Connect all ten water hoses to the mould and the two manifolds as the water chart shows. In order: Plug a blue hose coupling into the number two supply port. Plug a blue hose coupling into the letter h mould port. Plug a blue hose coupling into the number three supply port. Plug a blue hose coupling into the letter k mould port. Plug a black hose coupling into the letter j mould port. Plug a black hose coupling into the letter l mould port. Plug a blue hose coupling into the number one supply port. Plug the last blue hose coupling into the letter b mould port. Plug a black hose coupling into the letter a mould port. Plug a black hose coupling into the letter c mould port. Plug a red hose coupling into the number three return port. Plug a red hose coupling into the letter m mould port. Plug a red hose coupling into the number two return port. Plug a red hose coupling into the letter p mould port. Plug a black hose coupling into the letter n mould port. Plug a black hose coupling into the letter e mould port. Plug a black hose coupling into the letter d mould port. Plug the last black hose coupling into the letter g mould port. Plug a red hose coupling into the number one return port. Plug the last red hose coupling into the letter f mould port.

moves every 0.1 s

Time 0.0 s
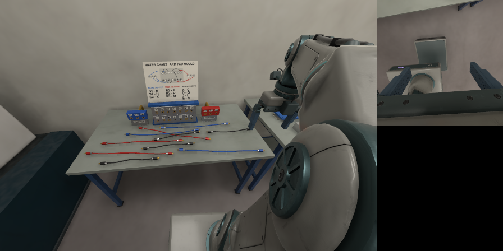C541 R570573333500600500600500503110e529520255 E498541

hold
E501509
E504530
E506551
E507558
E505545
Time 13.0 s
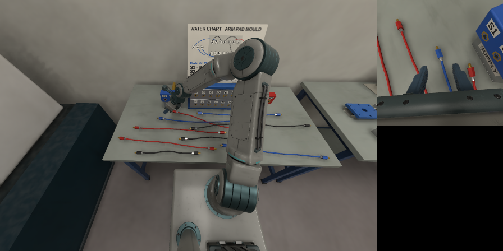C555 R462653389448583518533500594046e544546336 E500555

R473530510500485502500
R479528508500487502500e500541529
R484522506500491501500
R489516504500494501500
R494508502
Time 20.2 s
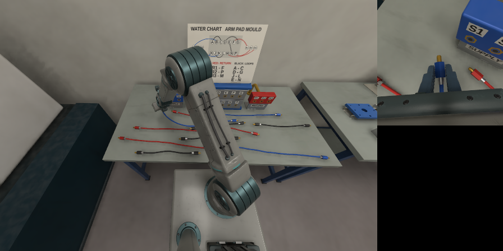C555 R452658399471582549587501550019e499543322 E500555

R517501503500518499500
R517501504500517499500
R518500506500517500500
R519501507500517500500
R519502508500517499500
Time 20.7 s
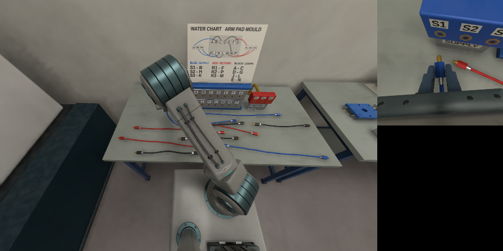C555 R461658402487582556598501521019e485545313 E500555

R518502507500516499500
R517502506500514500500
R513502505501510500500
R509502503500507500500
hold
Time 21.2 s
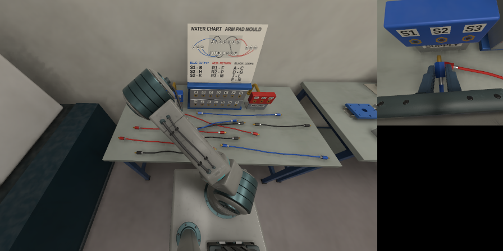C555 R469659405500582557600501499019e477550308 E500555

R502500500
hold
hold
hold
R500499501
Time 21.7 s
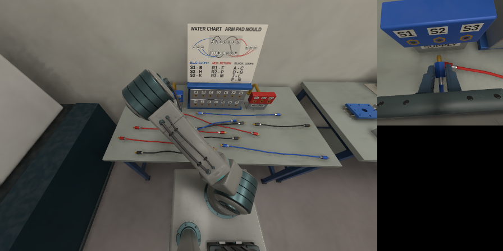C555 R469659405500582557600501498019e476550309 E500555

R501499502
R502498504
R502498504
R502498505
R502498505500501499500
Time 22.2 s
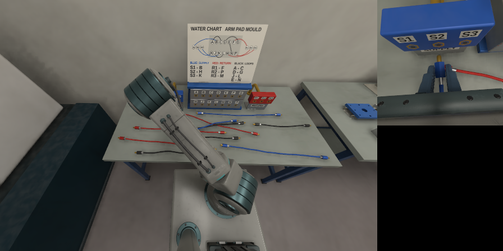C555 R470658407501582557600501498019e477550310 E500555

R501498506
R500498506
R501498506
R501499506
R500499506
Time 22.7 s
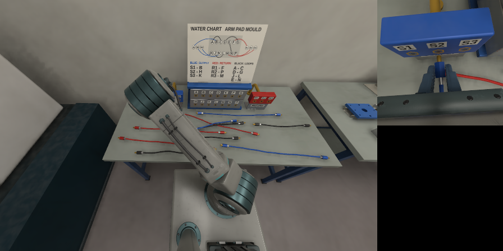C555 R470658410502582557600500497019e477551311 E500555

R500500505
R500500504
R500500503
hold
R501500502
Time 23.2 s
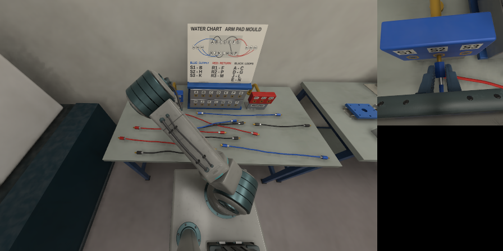C555 R470658412502582557600500497019e477552312 E500555

R501500503
R501500504
R500500505
hold
R500500501500500500500
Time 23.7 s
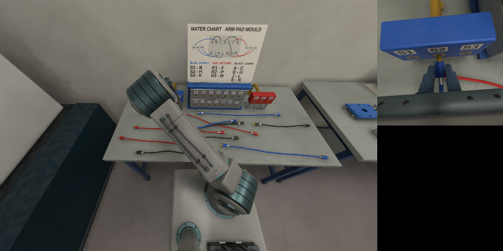C555 R470658412502582557600500497019e477553313 E500555

hold
hold
R501500501
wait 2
R501500501501500501500
R501500502
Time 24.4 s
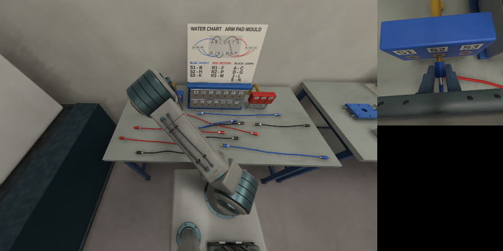C555 R470658412501582557600500498019e477552313 E500555

R501500503
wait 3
R501500504
hold
hold
R501501503
R500500503
hold
R500499504
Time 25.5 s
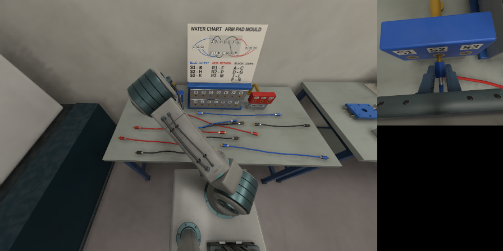C555 R470658412501582557600500498019e478552313 E500555

hold
R501499504
R502498503
R502499504
R503500504
hold
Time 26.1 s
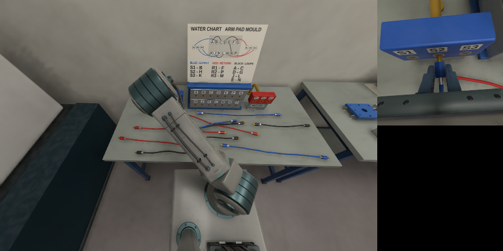C555 R470658412500582557600501498019e478552313 E500555

R502501503
R502502503
R502503504
R501503504
hold
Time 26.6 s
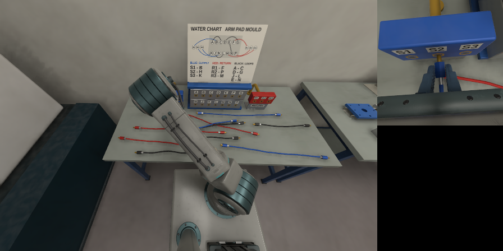C555 R470659412501582557600501498019e478552314 E500555

R499501503
R498500504
R498499504
R498497504501500500500
R497497503
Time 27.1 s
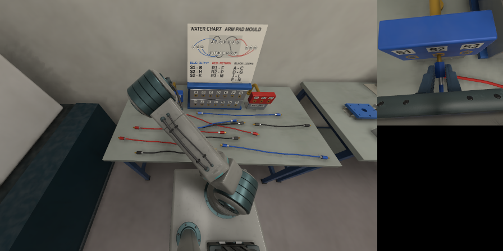C555 R470659412501583556600500497019e477553313 E500555

R497496503
R499496503
hold
R502497503
hold
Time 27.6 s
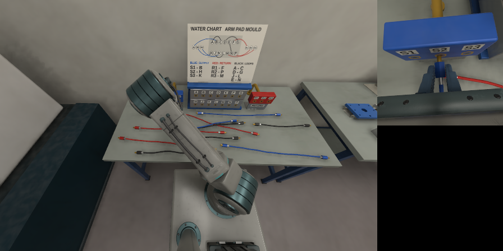C555 R469657412501582557600500498019e477552312 E500555

R503499503
R505499503
R505500503
hold
R501500502
